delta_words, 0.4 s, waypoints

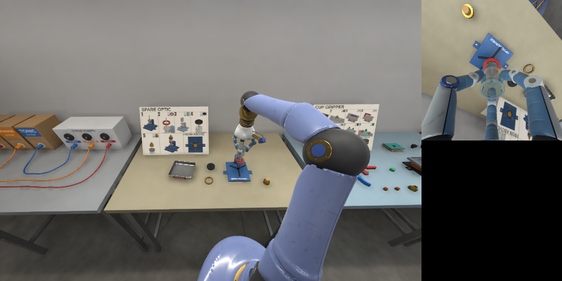R 151 467 508, 1 100 0, -99 1 -14, 34, tips 0 -24 146, 22 13 146, -22 13 146. Base. Camera 1492, 0 63 78, 100 0 0

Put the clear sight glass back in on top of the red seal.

R down 26 near 1 tipaway 0 close 15t500512495i485491493m515492493 B500500500
